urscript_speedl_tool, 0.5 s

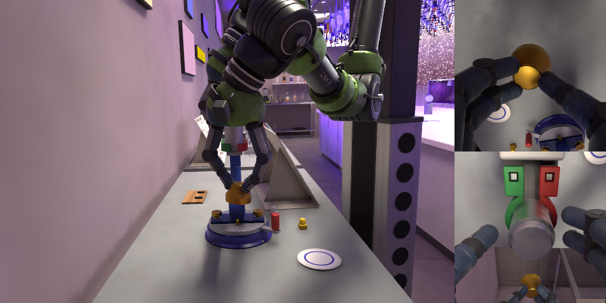R 9 71 671, 1 100 3, 100 -2 9, 55, tips 0 -37 146, 12 34 147, -12 36 146. L 11 139 511, 0 100 1, -93 0 36, 13, tips 0 15 145, 12 -17 146, -12 -13 146. Base. Camera 415, -1 18 98, 100 4 0

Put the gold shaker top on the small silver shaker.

speedl(in_tool([0.002, -0.002, -0.029, 0.00, 0.00, 0.00]), a=5) # right
rq_move(143) # right
set_thumb([0.000, 0.000, 0.000]) # right
set_index([0.000, 0.000, 0.000]) # right
set_middle([0.000, 0.000, 0.000]) # right
speedl(in_tool([0.000, 0.000, 0.000, 0.00, 0.00, 0.00]), a=5) # left
rq_move(255) # left
set_thumb([0.000, 0.000, 0.000]) # left
set_index([0.000, 0.000, 0.000]) # left
set_middle([0.000, 0.000, 0.000]) # left
set_base([0.000, 0.000, 0.000])
